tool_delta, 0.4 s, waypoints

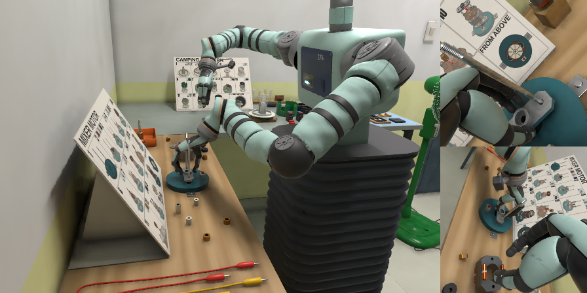R -41 265 1091, 0 100 0, -27 0 -96, 12, tips 13 22 105, 13 56 106, 6 37 62. L -81 409 857, -1 100 -3, 98 2 19, 28, tips 12 -19 105, 19 -59 105, 5 -59 105. Base. Camera 452, 1 36 93, 100 -4 0

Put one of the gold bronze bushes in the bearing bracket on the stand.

R500500500500500500499t500500500i500500500m500500500 L500501478500500500499t500499500i501500500m500500500 B500500500
